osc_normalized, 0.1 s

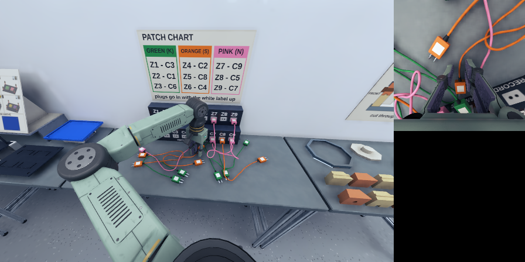R 666 160 868, 0 0 -100, 27 96 0, 25. Base. Camera 238 26 1360, 75 23 -62, 30 -95 0

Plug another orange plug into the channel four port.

[0.000, 0.000, 0.000, 0.000, 0.000, 0.000, 1.00, 0.000, 0.000, 0.000]
